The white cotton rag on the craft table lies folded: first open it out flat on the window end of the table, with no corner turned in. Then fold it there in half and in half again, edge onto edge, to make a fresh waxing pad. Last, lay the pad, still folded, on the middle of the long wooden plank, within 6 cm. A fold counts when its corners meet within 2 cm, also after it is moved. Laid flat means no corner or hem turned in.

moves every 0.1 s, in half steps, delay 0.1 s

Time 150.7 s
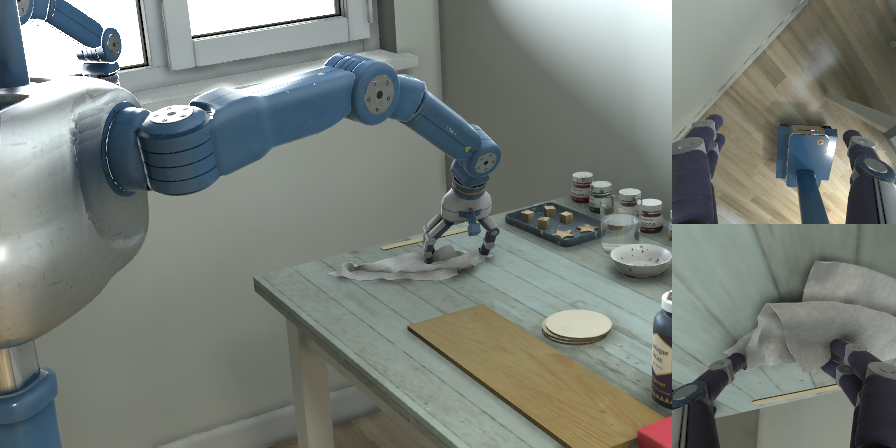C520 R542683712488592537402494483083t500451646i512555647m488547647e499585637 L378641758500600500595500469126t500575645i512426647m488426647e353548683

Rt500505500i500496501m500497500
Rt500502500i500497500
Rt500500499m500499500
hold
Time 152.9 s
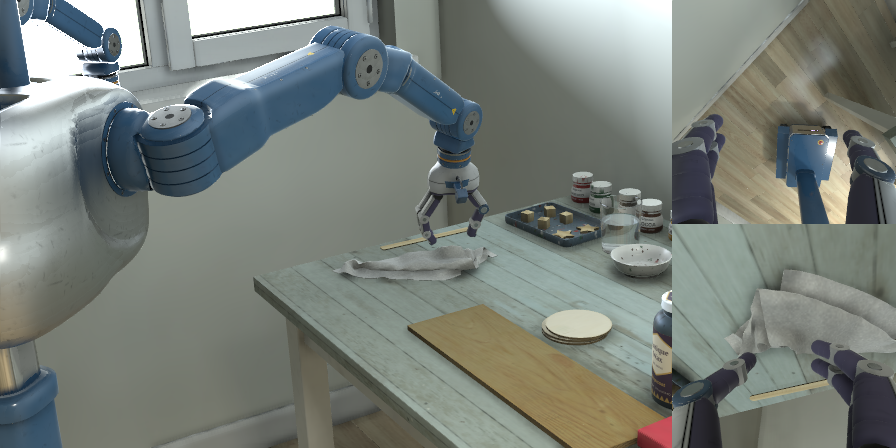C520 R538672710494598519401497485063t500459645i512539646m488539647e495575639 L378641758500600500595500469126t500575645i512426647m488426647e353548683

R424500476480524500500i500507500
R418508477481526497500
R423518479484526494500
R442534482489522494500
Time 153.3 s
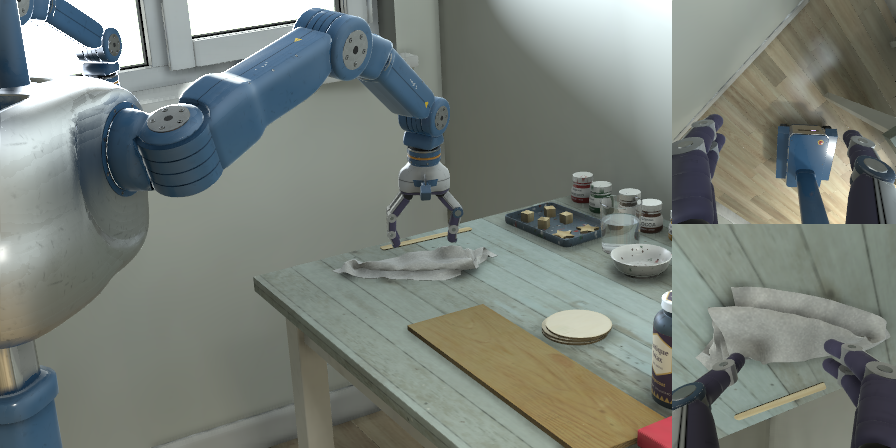C520 R524673707496600507400496501087t500447645i512552647m488551647e489568642 L378641758500600500595500469126t500575645i512426647m488426647e353548683

R463542485492516497500
R481540491
R492528492
R497512493
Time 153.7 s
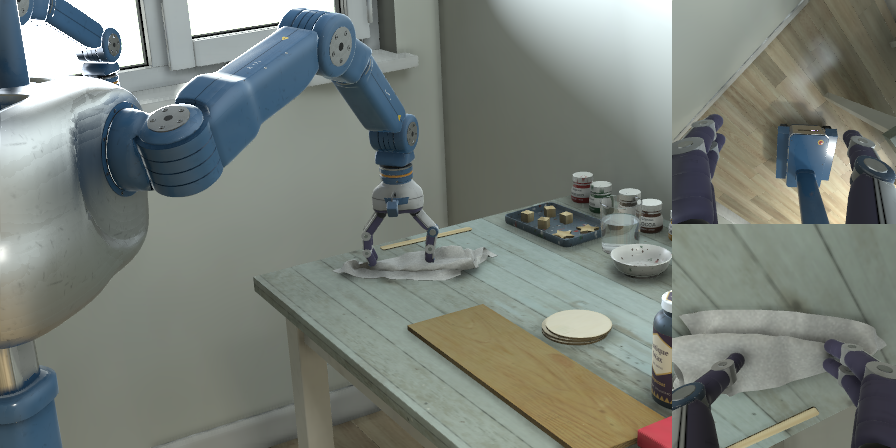C520 R515682705500600500401499513087t500447645i512552647m488551647e484569646 L378641758500600500595500469126t500575645i512426647m488426647e353548683

hold
hold
hold
hold
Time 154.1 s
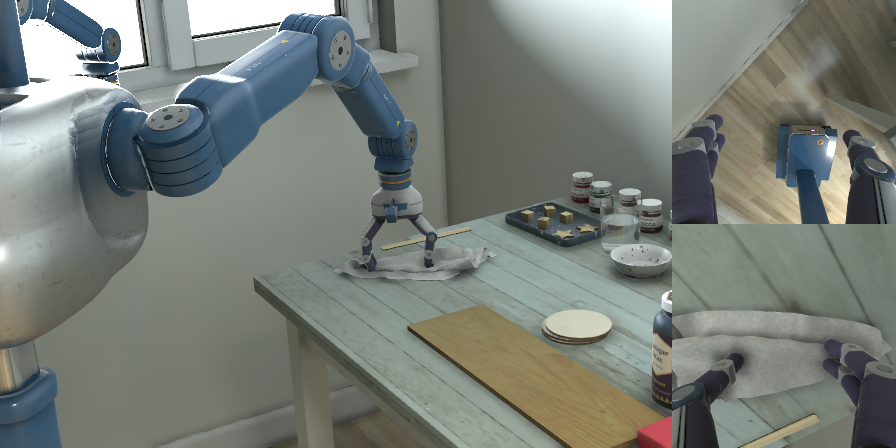C520 R514683705500600501401500512088t500446645i512552647m488551647e484570647 L378641758500600500595500469126t500575645i512426647m488426647e353548683

R500498491500502500500
R494500485500508500500
R489500479500514500500
R480500469500522500500t500501501
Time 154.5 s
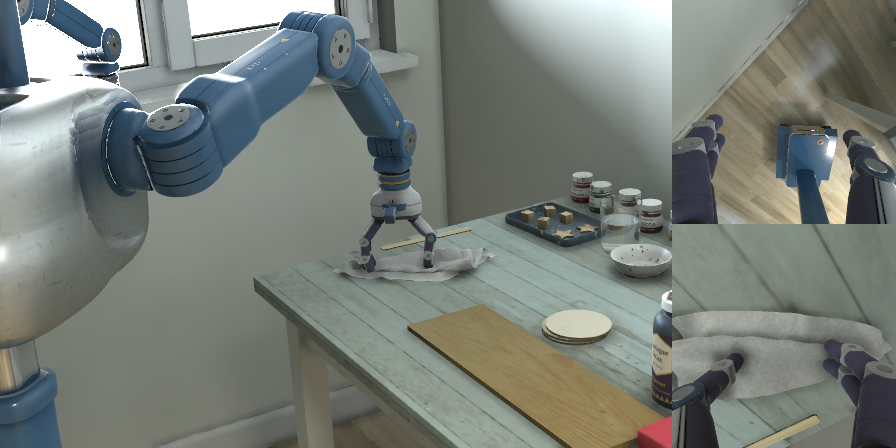C520 R514683704500600501401500516088t500446645i512552647m488551647e484569647 L378641758500600500595500469126t500575645i512426647m488426647e353548683

R472502460500530500500
R469502454500534500500m500501500
R468502453499536503500t500502500
R468502453499536503500
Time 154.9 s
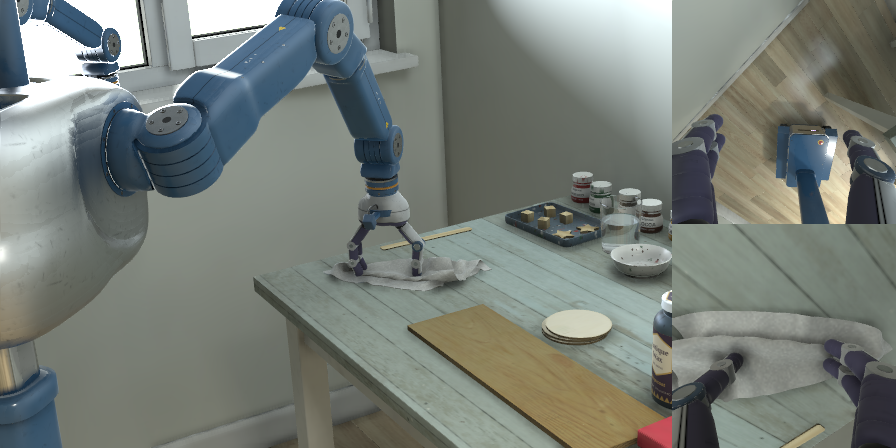C520 R509683698501600502406500533089t500446646i512552647m488552647e484563644 L378641758500600500595500469126t500575645i512426647m488426647e353548683

R468502453498536501500t500502500
R468502453498536501500t500502500
R468502451501538502500
R468502453501536502500
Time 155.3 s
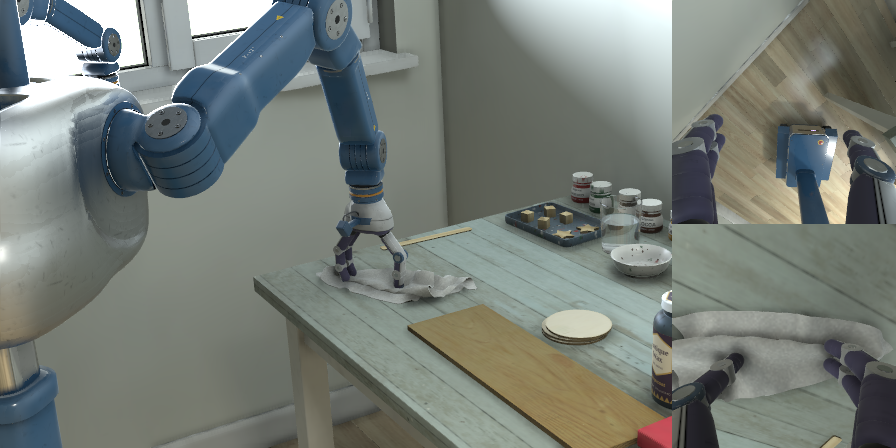C520 R501683689501600501419500559088t500447645i512552647m488552647e484557641 L378641758500600500595500469126t500575645i512426647m488426647e353548683

R471502454499534503500
R479504461499526503500
R485504470500520500500t500501501
hold
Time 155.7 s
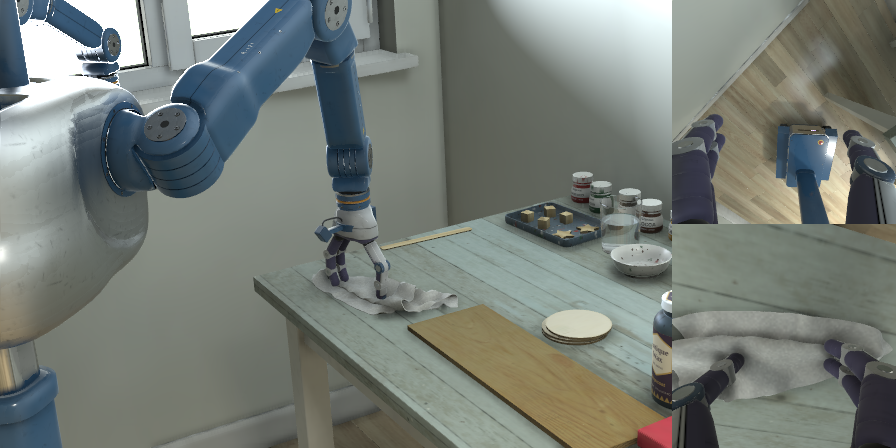C520 R495683682500600501434499575088t500447645i512552647m488552647e484553639 L378641758500600500595500469126t500575645i512426647m488426647e353548683

R499500487501504502500
R500484489
R502466490501498502500
R503454488500484500500
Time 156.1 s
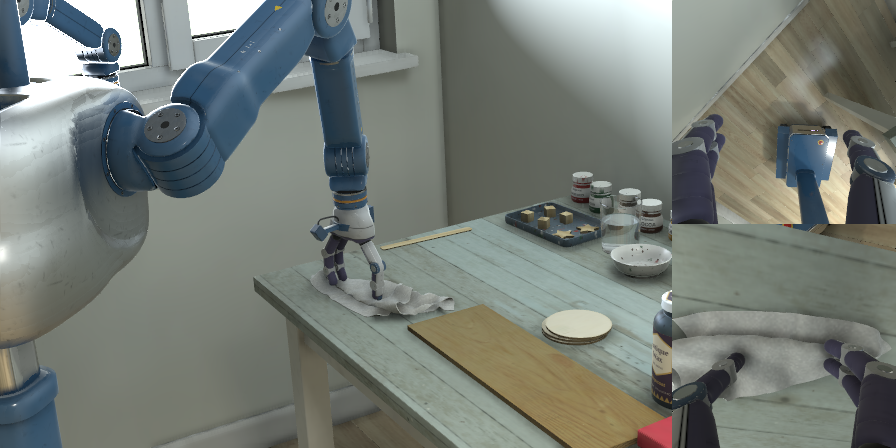C520 R494681681500600501436499576087t500448646i512552647m488552647e484552638 L378641758500600500595500469126t500575645i512426647m488426647e353548683

R505454482499472498500t500499500
R504470485499480498500
Rt500499499
R503500492500498500500
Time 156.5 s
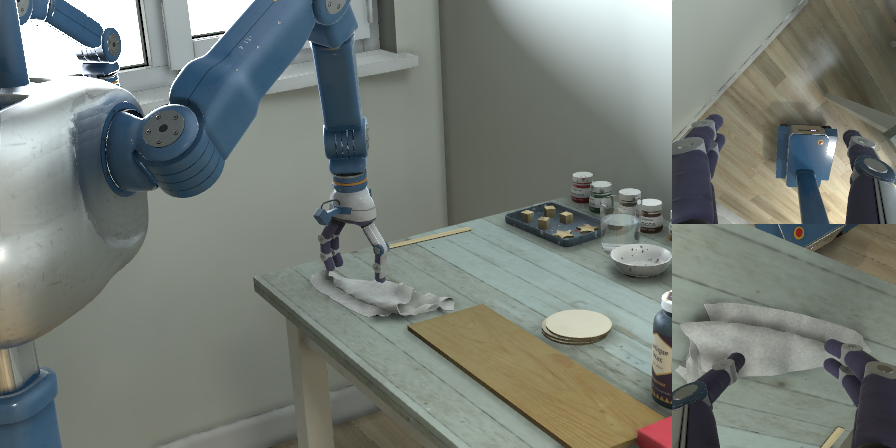C520 R495674679500600501426499567087t500448646i512552647m488552647e485546632 L378641758500600500595500469126t500575645i512426647m488426647e353548683

hold
R501498493
hold
R502496490499496498500t500506500i500494500m500494500
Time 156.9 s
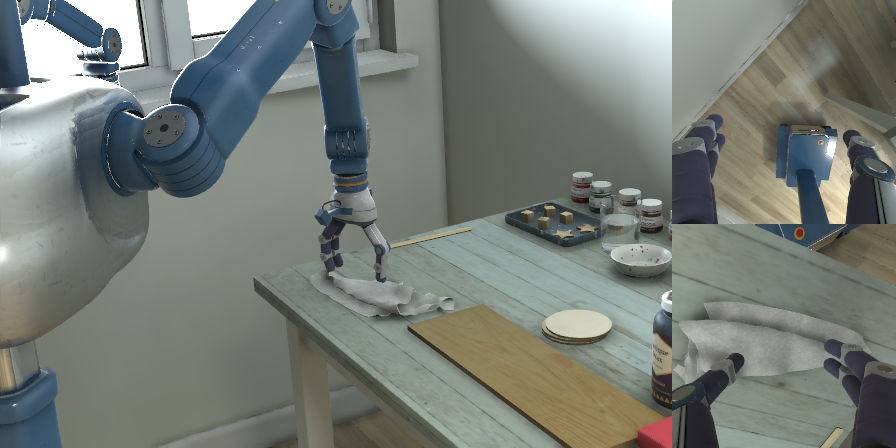C520 R495674679500600501425499566088t500447645i512552647m488552647e485546632 L378641758500600500595500469126t500575645i512426647m488426647e353548683

R508492479499474498500t500512500i500488500m500488500
R512486468501448497500i500488500m500488500
R516488461500436496500t500508500i500488500m500488500
R516492456500434496500t500504500i500488500m500488500
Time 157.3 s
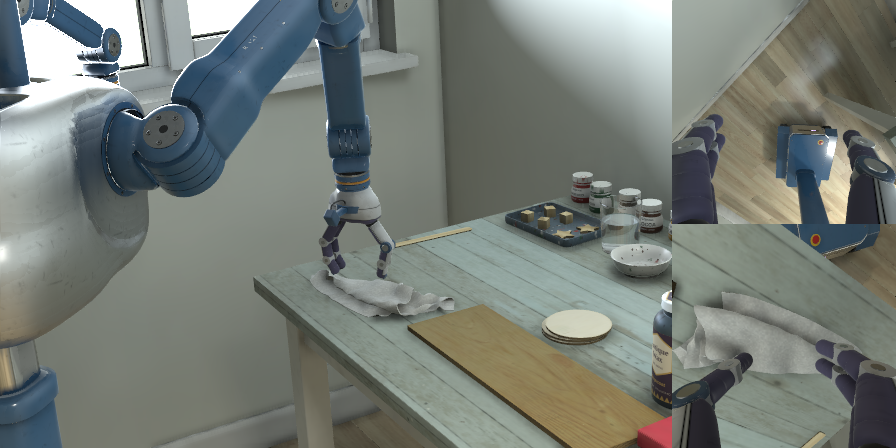C520 R496673677500600502413499550069t500456645i512542647m488543647e488545629 L378641758500600500595500469126t500575645i512426647m488426647e353548683

R516494456498434496500t500504500i500488500m500488500
R516496456498434494500t500511500i500488500m500488500
R516496456498432494500t500512500i500488500m500488500
R515498454498434494500t500512500i500489500m500489500
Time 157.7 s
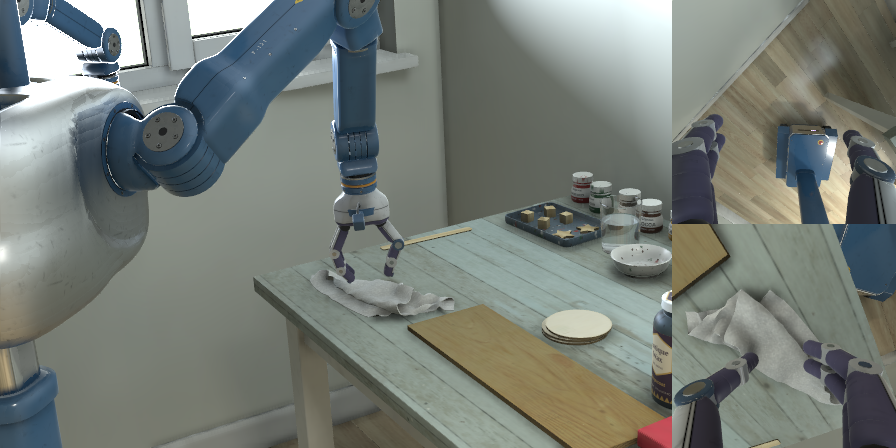C520 R499672670502600503400502502049t500463645i512529647m488529647e495545620 L378641758500600500595500469126t500575645i512426647m488426647e353548683

R516496456498436494500t500512500i500495500m500495500
R514496457498438496500t500504500i500499500m500499500
R509496461497448497500t500503499i500496499m500496499
R507498466497460497500t500504500i500498500m500497500
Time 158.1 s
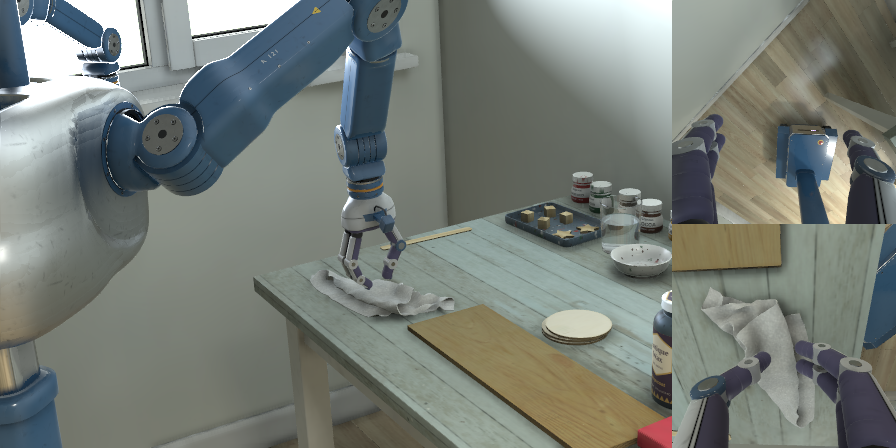C520 R503672663503600504413505450027t500477645i512520647m488521647e502548609 L378641758500600500595500469126t500575645i512426647m488426647e353548683

R505498476498480496500t500504499i500497499m500497499
R502498484499494498500t500507498i500495498m500496498
Rt500501500i500499500m500499500
Rt500503500i500497500m500497500
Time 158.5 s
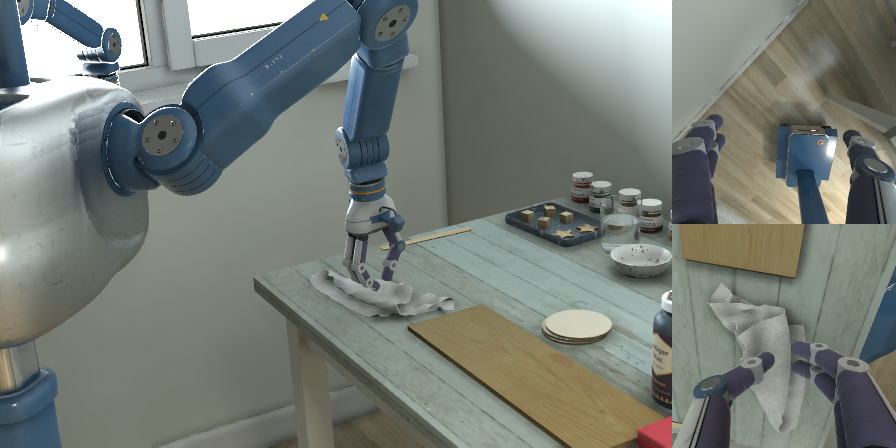C520 R504672661505600504421506439017t500482644i512516645m488516645e505550604 L378641758500600500595500469126t500575645i512426647m488426647e353548683

R497498488498500501500t500497501i500504501m500503501
R491500495498496501500t500498501m500503501
R485504505500490500500
R480522509501484497500
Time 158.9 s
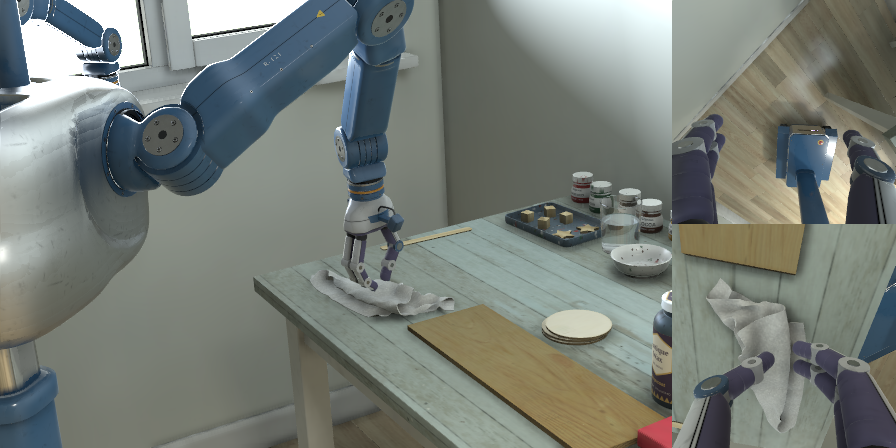C520 R502672662504600503423505437020t500481645i512518646m488518646e504549606 L378641758500600500595500469126t500575645i512426647m488426647e353548683

R482540508501480497500
R487544501502484499500
R493540494502490499500
R496532486
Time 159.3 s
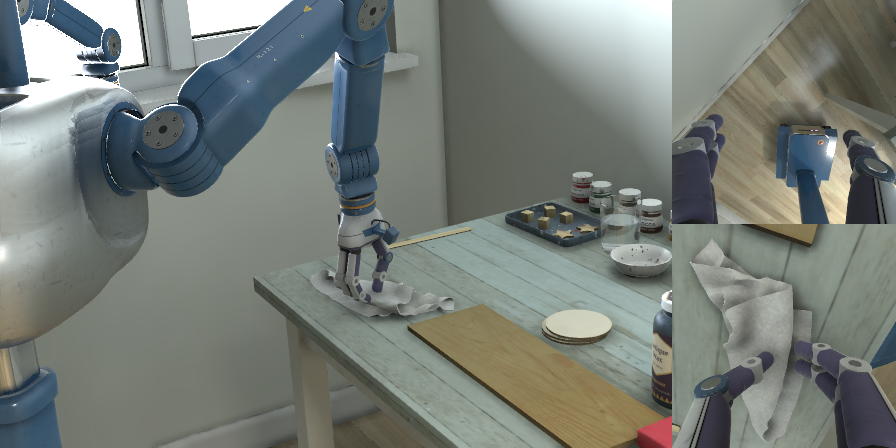C520 R499680666505600505431507428022t500480645i512519646m488519647e498549619 L378641758500600500595500469126t500575645i512426647m488426647e353548683

R496522486
R496510486
Ri500501501
Ri500502502m500502501
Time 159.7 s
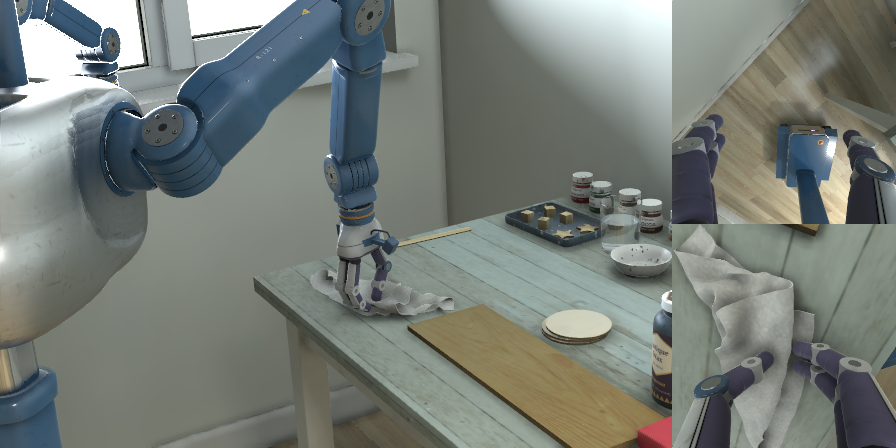C520 R499683666505600505432508427020t500480645i512517645m488517646e497552623 L378641758500600500595500469126t500575645i512426647m488426647e353548683

hold
R502506488t500493500i500510502m500510501
R513506501496502502500t500479500i500525502m500525501
R525506513493502505500t500463499i500541500m500541499
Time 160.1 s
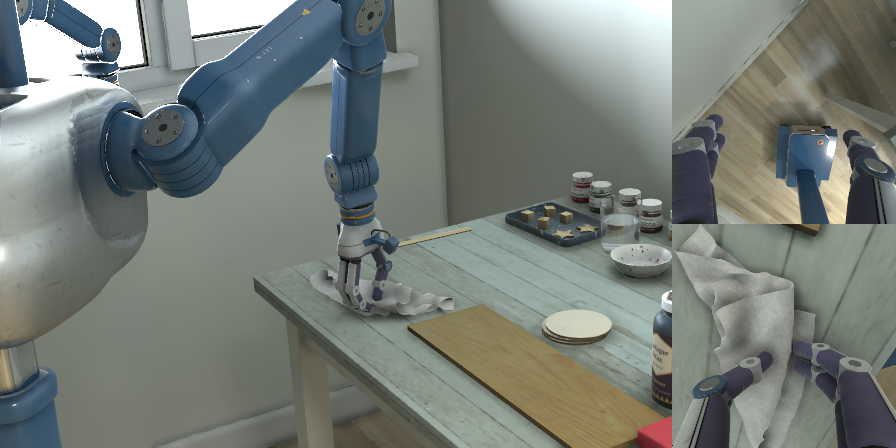C520 R499683666505600505432507427022t500479645i512518646m488518646e497552623 L378641758500600500595500469126t500575645i512426647m488426647e353548683

R530506520494500507500t500451495i500555495m500554495
R530508520496500506500t500448490i500563487m500562487
R529508522t500477498i500551483m500548484
R527500521t500499503i500520493m500512498
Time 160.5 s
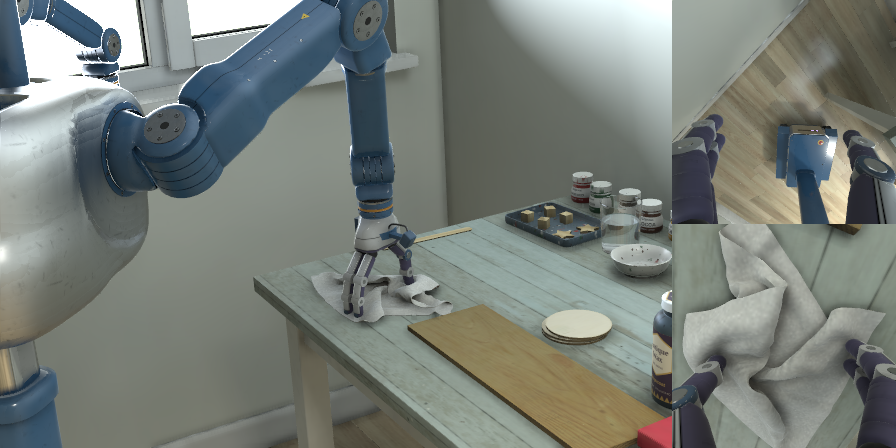C520 R506685673500600500431501427126t500420641i512584641m488583640e496555627 L378641758500600500595500469126t500575645i512426647m488426647e353548683

R516494511t500507505i500488507m500487508
Rt500506503i500478512m500480511
Rt500504502i500481509m500485507
Ri500489505
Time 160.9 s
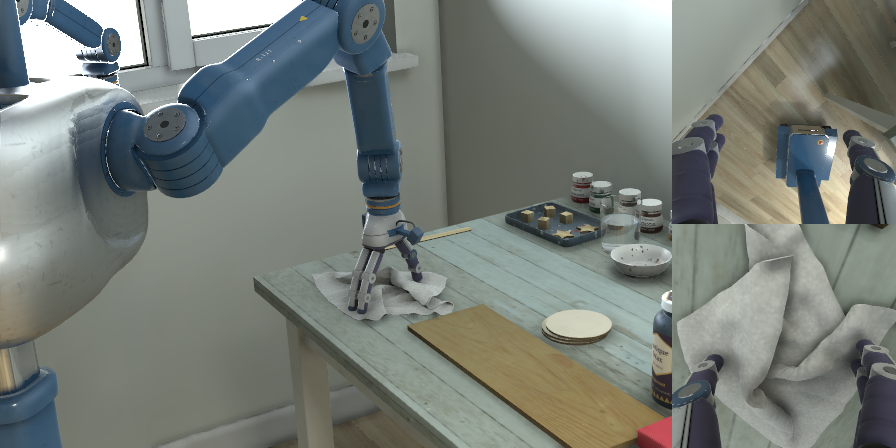C520 R508684676501600501432501427126t500424645i512583642m488581643e495556630 L378641758500600500595500469126t500575645i512426647m488426647e353548683

Rt500503501i500492503m500492503
Ri500492503m500493503
Rt500502501i500492503m500493503
hold
R503500492i500493503m500494502
R503492492t500501500m500494502
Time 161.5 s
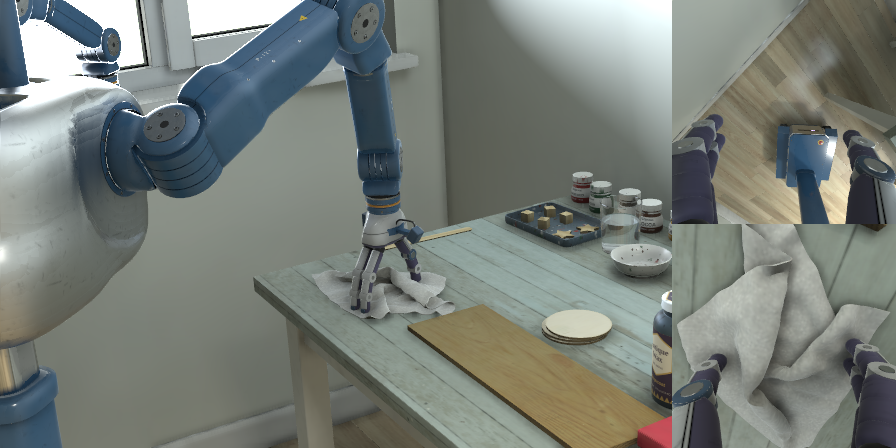C520 R508684676500600501431501427126t500427646i512574646m488575646e495556630 L378641758500600500595500469126t500575645i512426647m488426647e353548683

R503480492
R502464490t500499500m500498501
R500460489t500498499i500502499m500503499
R500472489i500504499
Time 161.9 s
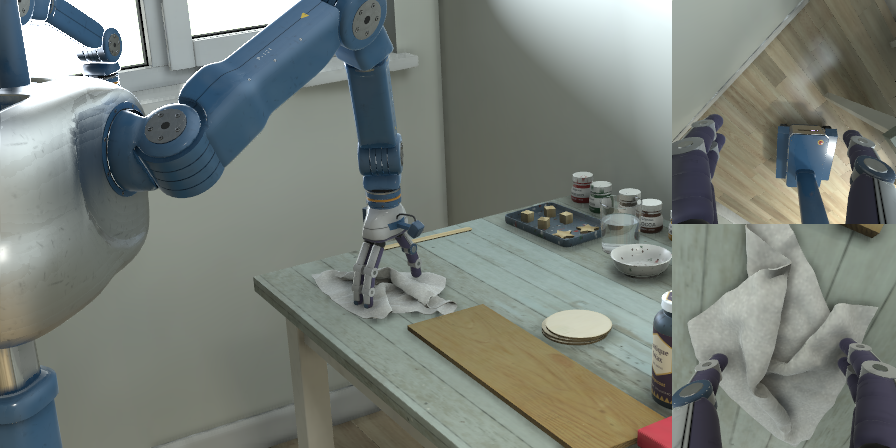C520 R509682676501600501432501427124t500428646i512569648m488569648e496553627 L378641758500600500595500469126t500575645i512426647m488426647e353548683

Rm500503499
Ri500503499
hold
hold
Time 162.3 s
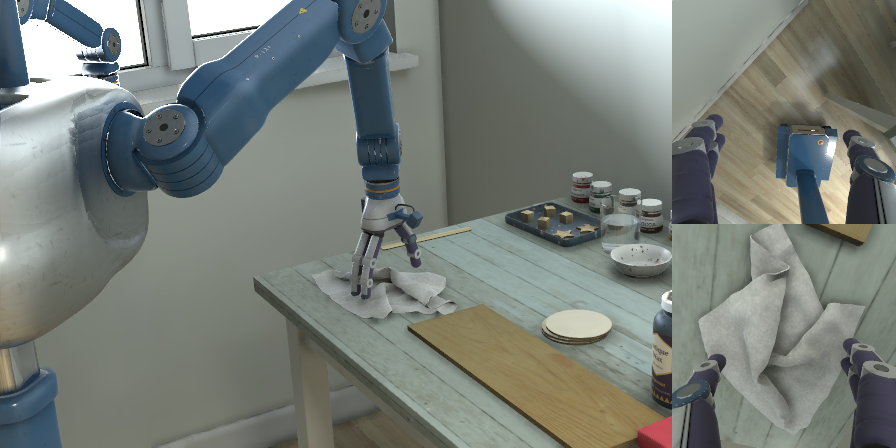C520 R508677676501600501431501427126t500426645i512572647m488572647e496551625 L378641758500600500595500469126t500575645i512426647m488426647e353548683

R498492481497504499500t500502501i500498500m500498500
R495488474497508499500t500513500i500488500m500489500
R496488471500510500500m500489500
R496488471500512500500t500510499i500490499m500490499
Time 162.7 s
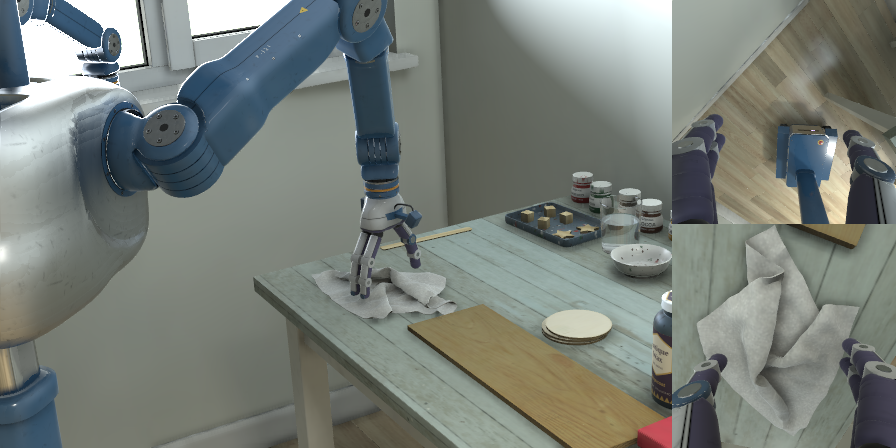C520 R508676674501600500430501429121t500430646i512569647m488568647e496551624 L378641758500600500595500469126t500575645i512426647m488426647e353548683

R495488469499512498500t500506499i500490499m500490499
R495488469499510498500t500505500i500489500m500489500
R495490469499510498500t500505500i500488500m500488500
R495490467500510500500t500506500i500488500m500488500
